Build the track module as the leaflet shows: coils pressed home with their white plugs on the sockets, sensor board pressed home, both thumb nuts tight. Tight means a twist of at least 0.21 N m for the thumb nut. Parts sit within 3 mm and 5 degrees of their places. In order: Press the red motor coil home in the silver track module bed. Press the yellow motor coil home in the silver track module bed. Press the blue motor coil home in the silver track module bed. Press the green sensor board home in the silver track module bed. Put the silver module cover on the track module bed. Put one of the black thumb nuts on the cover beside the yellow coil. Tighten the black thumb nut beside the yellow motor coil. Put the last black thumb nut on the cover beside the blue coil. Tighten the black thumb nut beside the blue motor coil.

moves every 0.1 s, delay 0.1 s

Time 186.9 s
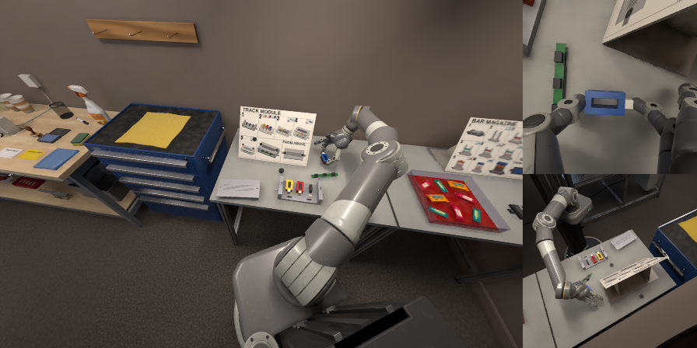C551 R597682432466594495482499598068t500452675i530609670m500543678r470609670e593597342

R515477475499464500500
R512477473499463500500
R510477470499462499500i500496502r500496502
R504478467499462499500i500495503r500495503
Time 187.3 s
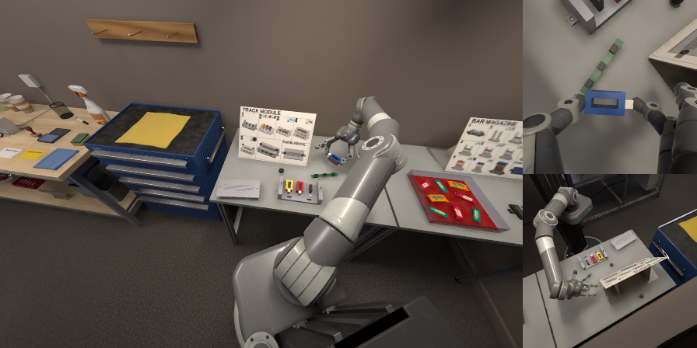C551 R603671421474594478433499574068t500452675i530604672m500543678r470604672e590593344

R497479465499462500500e501465481
R489482465498462500500e500464477
R482487466498462499500e497463476
R475491469499462499500
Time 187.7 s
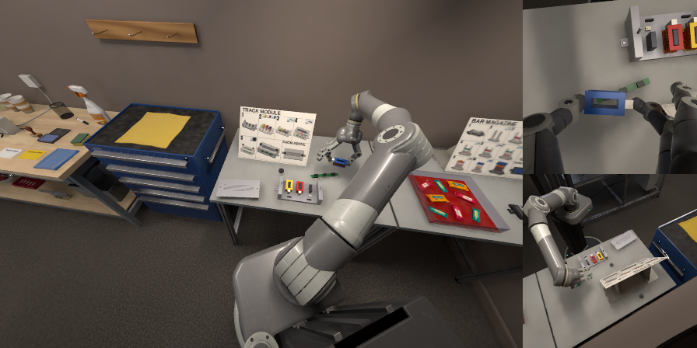C551 R601664406491594468403500525068t500452675i530600675m500543678r470600675e590577335

R471494472499462500500
R468498475499462500500
R466502477499462500500e491476482
R465505478499462500500e493480484
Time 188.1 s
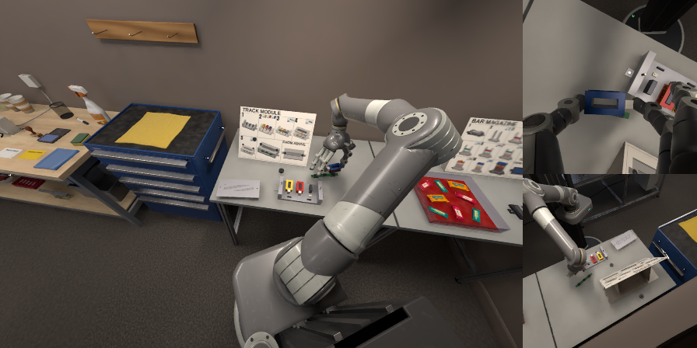C551 R589662394512594468406501467068t500452675i530599675m500543678r470599675e587562325

R465507478499463501500e492482485
R465509480499463501500e492484486
R466511481500463500500e493486488
R471516483500465500500e496490491
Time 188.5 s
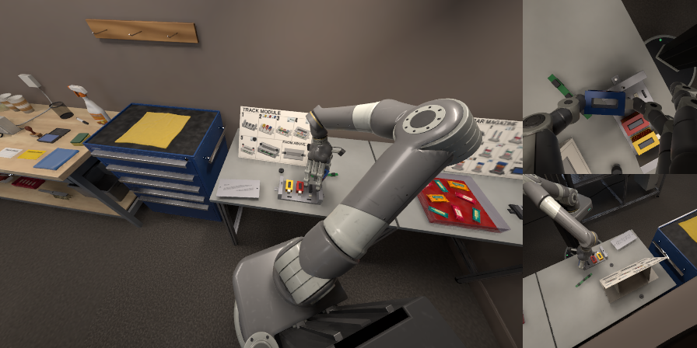C551 R574666385528594480440500420068t500452675i530599675m500543678r470599675e583553318

R477521485500469501500e500496494
R486524490499476501500e503503499
R493523495500483501500e505507504
R498516498500491501500e505506503
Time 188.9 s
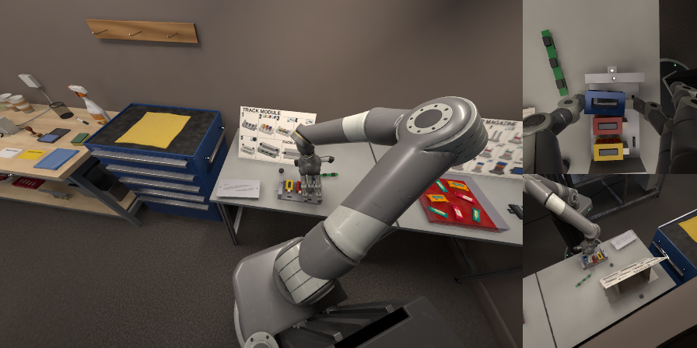C551 R566675380534594493480500402068t500452675i530599675m500543678r470599675e582551316

hold
hold
hold
R499503500
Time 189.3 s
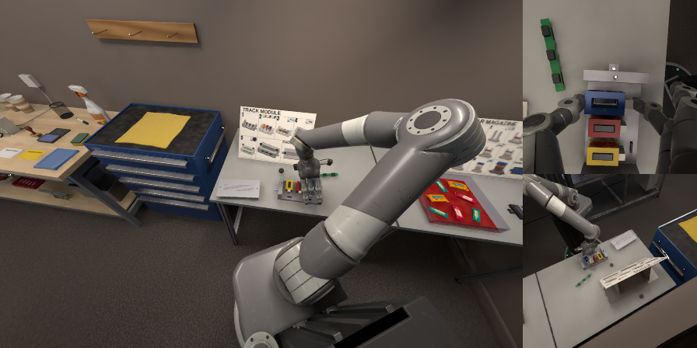C551 R566678380534594494485500401068t500452675i530599675m500543678r470599675e584553317

R499506499500500499500
R500507499
R500508500
R500510500
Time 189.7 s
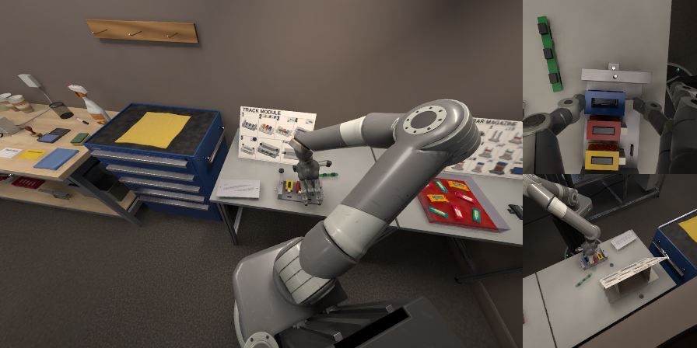C551 R566681379535594494485500401068t500452675i530599675m500543678r470599675e584554319

R499512500
R499512500
R500511500
R500510500e505508505
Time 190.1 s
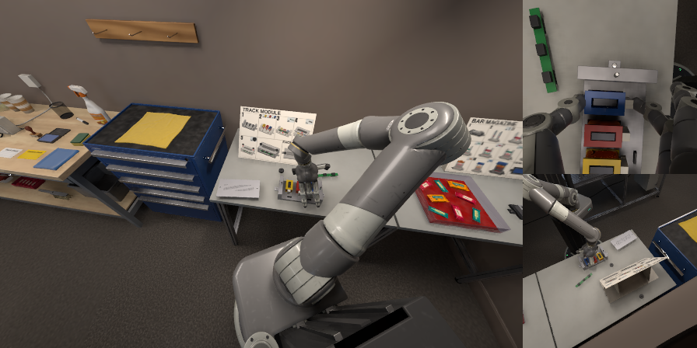C551 R565686380535594494484500401068t500452675i530599675m500543678r470599675e584557322

R500508500
R500506500
hold
R500504500
R500501500
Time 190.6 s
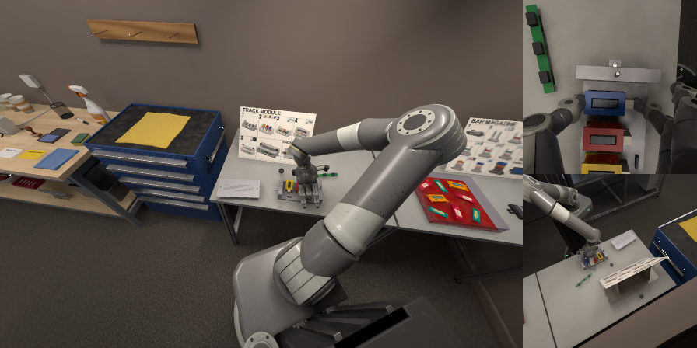C551 R565688380535594495484500401068t500452675i530599675m500544678r470599675e585559323

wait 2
Rt500518497m500472494
Rt500506500m500490499
Rt500499500m500501500
Rt500498500m500502500
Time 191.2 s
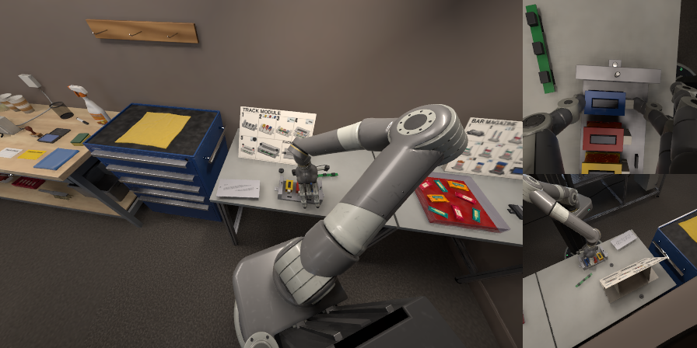C551 R565688380535594495484500401070t500451675i530599675m500545678r470599675e585558323

Rt500497500m500502500
Rt500496500m500503500
Rt500487500i500512492m500513500r500512492
Rt500481500i500519488m500524500r500518488
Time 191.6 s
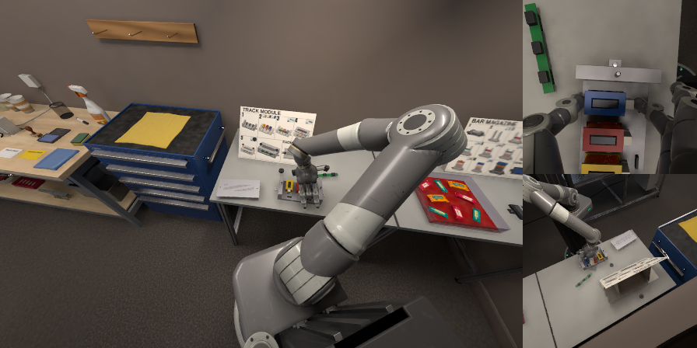C551 R565688380534594494485500401076t500448675i530600675m500547678r470600675e585559323

Rt500475500i500519487m500536498r500519487
Ri500512490m500541496r500514490
Rt500491500m500544494r500508493
Rt500495500i500505496m500547491r500504496
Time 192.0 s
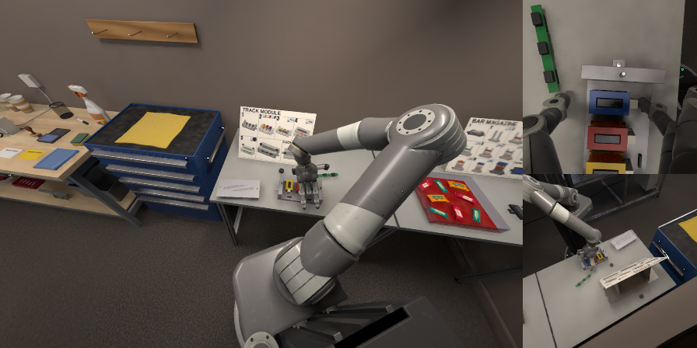C551 R565687381535594495485500401108t500424676i530618663m500555680r470621660e585559323

Rt500498500i500507494m500549489r500503497
Rm500551486
Rm500553484
Ri500503497m500554483
Rt500499500m500556481
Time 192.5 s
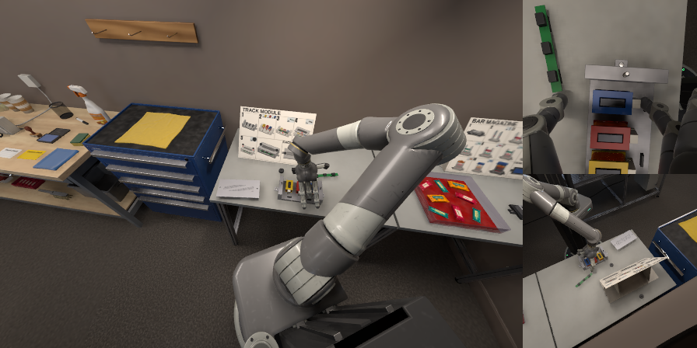C551 R565687382535594496485501401114t500421676i530623659m500559681r470624657e585558323

Ri500503497m500558479
Rm500560478
Rm500561476
Rm500561476
hold
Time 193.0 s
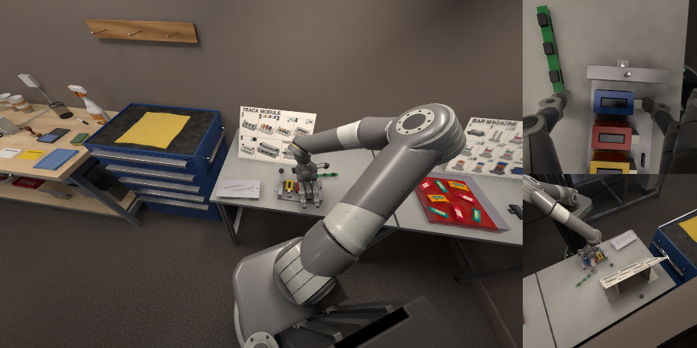C551 R565687382535594496486501401118t500420676i530622659m500562680r470624657e585558323

Rm500560476
hold
hold
hold
hold
hold
hold
hold
hold
hold
hold
hold
hold
R499505486
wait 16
R499504486
R499502486
R499498489m500536485
R500485500500502501500m500477511
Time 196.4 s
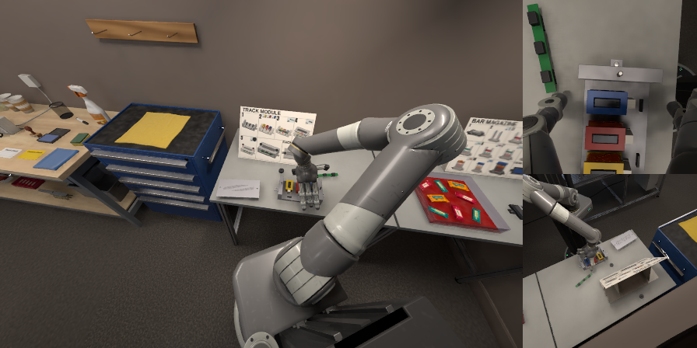C551 R565687380534594494485500401152t500420676i530622659m500611664r470624657e585558323

R502477503500505502500m500467514
R504478504501510504500m500470512e504494486
R507483507502514506500e510501488
R512489514502518508500e514506491
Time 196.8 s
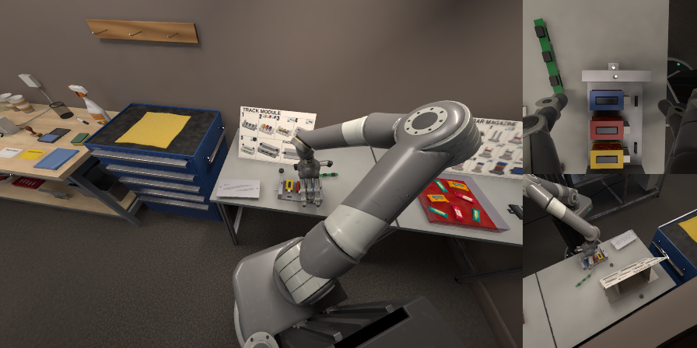C551 R566679381531595493477500403140t500421676i530622659m500584676r470624657e585554318

R516492518503522509500e516510493
R520494520505524509500e518513492
R522496520506525509500e519514490
R523497520507526509500e519514489
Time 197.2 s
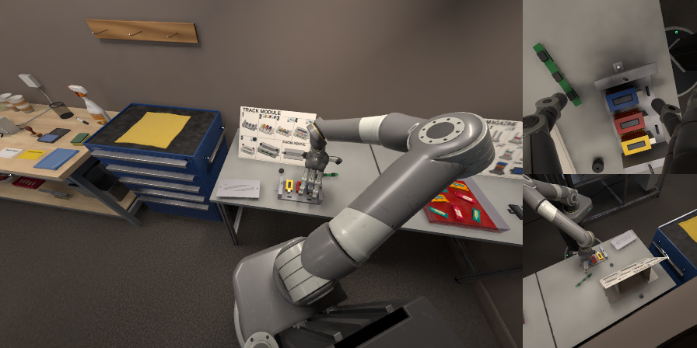C551 R572675388516598490447500415134t500420676i530623659m500578678r470624657e592558314

R523498520508526508500m500499500e519513488
R523500520509525507500
R522502520510525506500
R520506519511525505500
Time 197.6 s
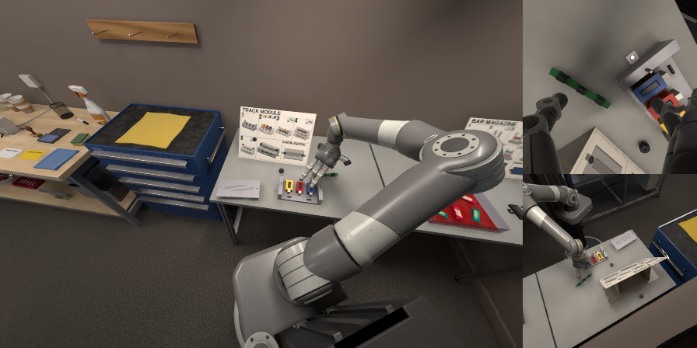C551 R582675397501600499418500443133t500420676i530623659m500577678r470624657e599565310

R518509518511524504500
R514512515510521503500e511511491
R509515512509518502500
R504517507507513501500
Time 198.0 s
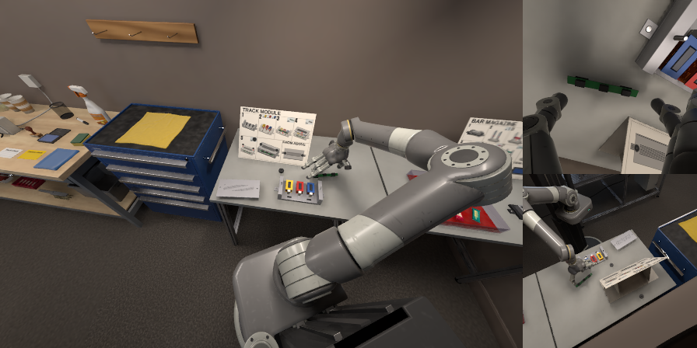C551 R590678405496599514403500477133t500420676i530623659m500577678r470624657e604569306

R500517503504508500500
R499511501502503500500
hold
hold
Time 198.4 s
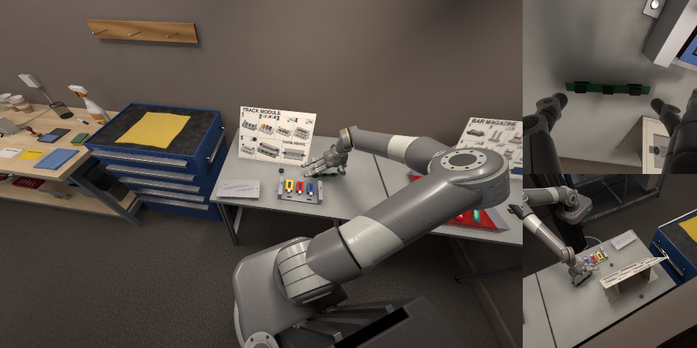C551 R591685408498598521400500491133t500420676i530623659m500577678r470624657e606572306

hold
hold
hold
R500505499
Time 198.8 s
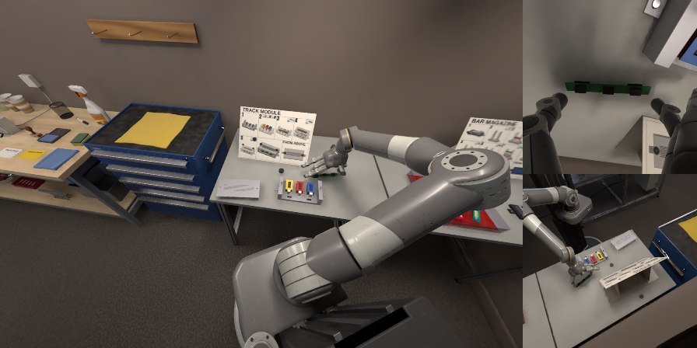C551 R591685408498598521400500490133t500420676i530623659m500577678r470624657e606572306

R500511499
R500513500
R500511500
R500508499
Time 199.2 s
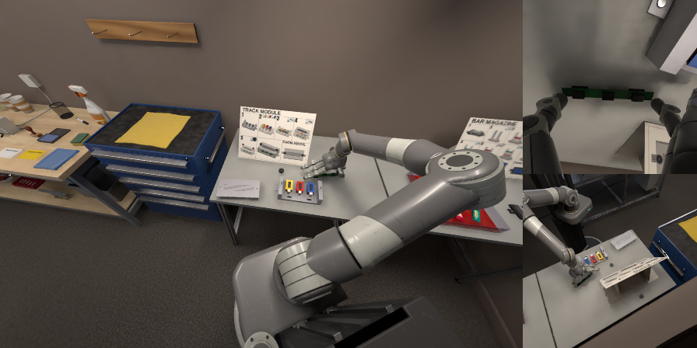C551 R591689407498598521400500490133t500420676i530623659m500577678r470624657e607573307

R500505499
hold
R500502500500501500500
Rt500501500
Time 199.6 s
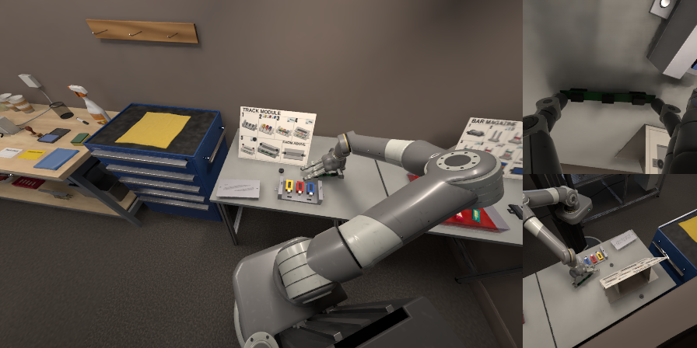C551 R591690407498598521400500490134t500420676i530623659m500577678r470624657e607574308

R500502499500500500500
hold
Rt500504500i500502498m500495501
Rt500512500m500487500
hold
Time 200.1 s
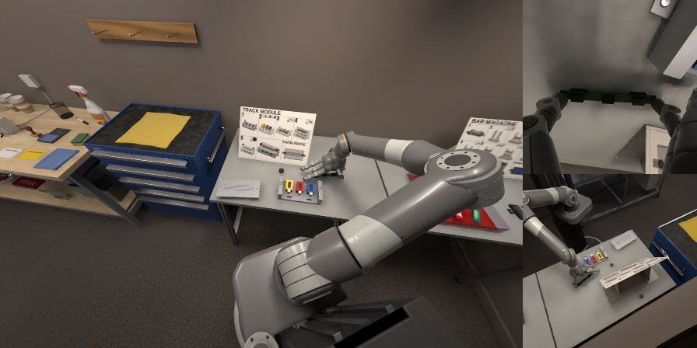C551 R591690407499598522400501491133t500421676i530622659m500577678r470624657e607574308

Rt500510500m500487500
R500502500t500497501m500496501
Rt500500502i500501499m500491502r500497503
Rt500501501i500497502m500490502r500493506
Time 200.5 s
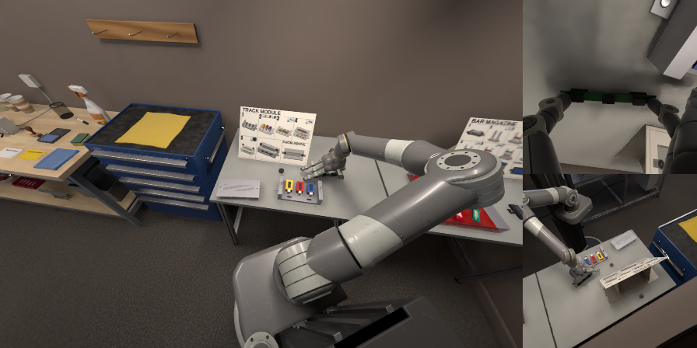C551 R591690407498598522400500491122t500426675i530622660m500571677r470624657e607574308

R501501500t500505501i500495504m500489502r500493506
R501500500i500496503m500490501r500492506
R501498500i500498501r500492506
R501496500r500492506
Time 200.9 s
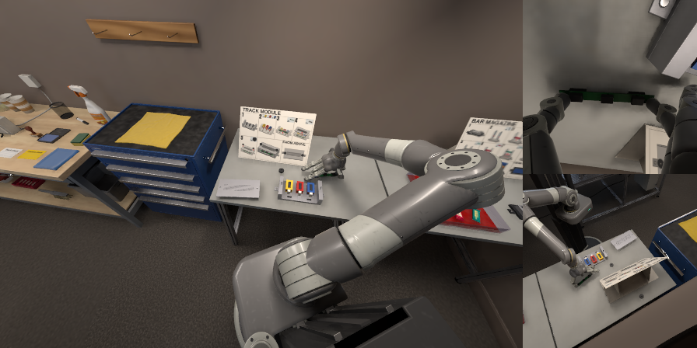C551 R591690407498598522400500491121t500425676i530613666m500569678r470617663e607573308

R500496500i500501499r500492505e502502497
Re502502498
Rr500495503
Rr500496502
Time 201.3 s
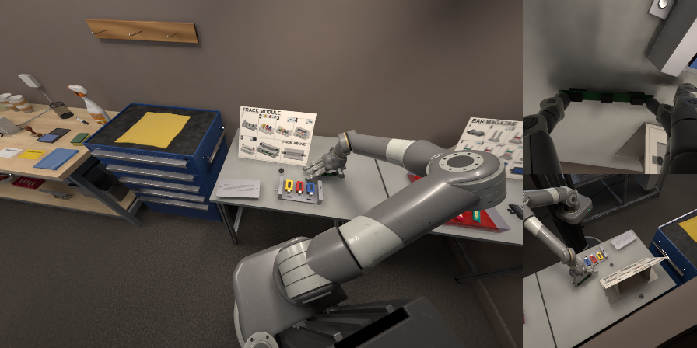C551 R591689407498598522400500491121t500425676i530608670m500569678r470607670e607574307

hold
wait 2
R499500500
hold
hold
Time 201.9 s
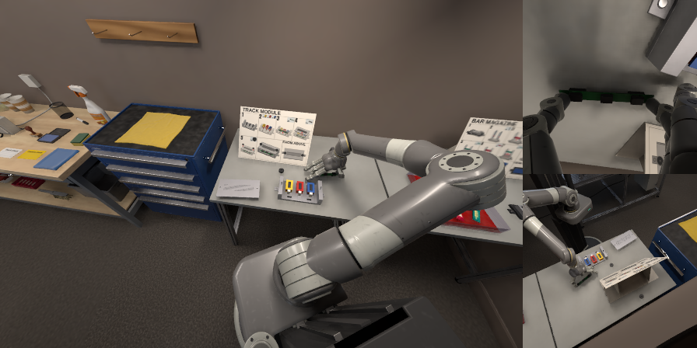C551 R591689407498598521400500491121t500425676i530608670m500569678r470603672e607574307

hold
R495489495500502500500
R489478490500504500500
R480470481501507500500
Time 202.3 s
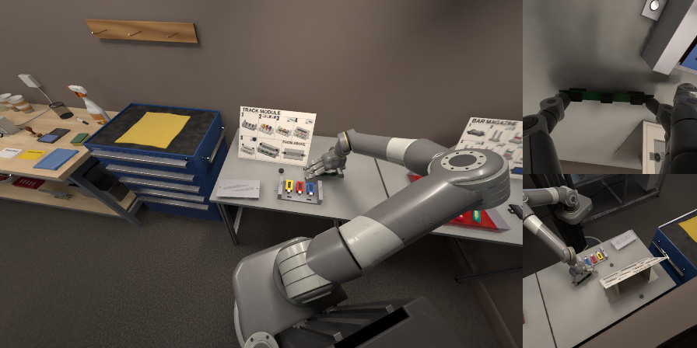C551 R589686406499598522400500493121t500425676i530608670m500569678r470603672e606572306

R471468474501509500500e483466478
R466470468500511500500e479464476
R463474463500511500500e475464475
R461480461500508500500e474467475
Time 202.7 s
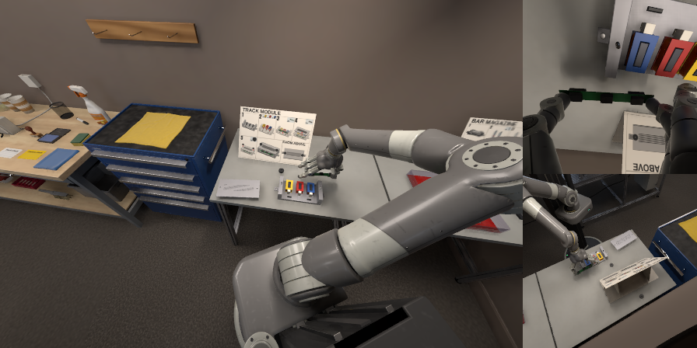C551 R577673394503597523400501508121t500425676i530608670m500569678r470603672e598557297

R459487461499506500500e475472478
R457497462499503501500
R456507464
R463516469
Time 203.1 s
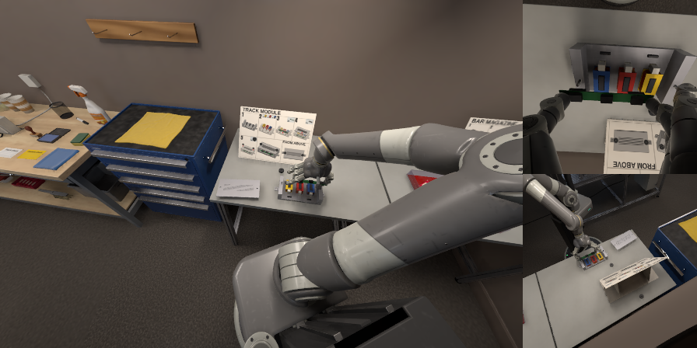C551 R558668377505597523401501516121t500425676i530608670m500569678r470603672e587544287

R472523477
R485526488
R495524496
R499514499
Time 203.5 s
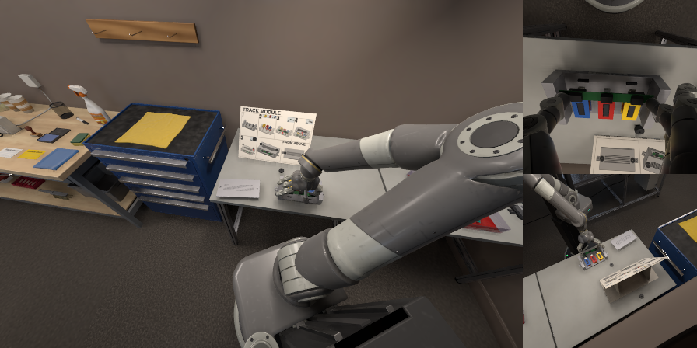C551 R548678368504597523401501515121t500425676i530608670m500569678r470603672e580540292

R500504500
R500500500
hold
hold
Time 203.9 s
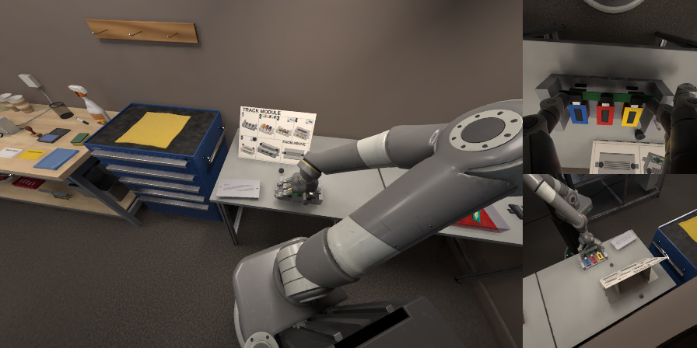C551 R548681368504597523401500515121t500425676i530608670m500569678r470603672e581541295

R498501501499500500500
R496503501498500500500
R497504501e505505507
R499504500
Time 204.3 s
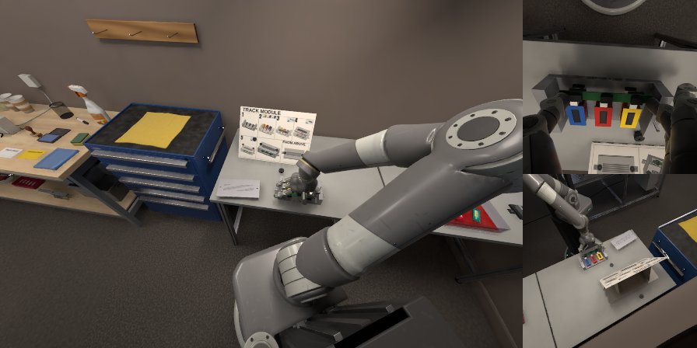C551 R547682369504598521401501515121t500424676i530608670m500568678r470603672e581542297

R499504500
R499505500
R500504500
R501504499
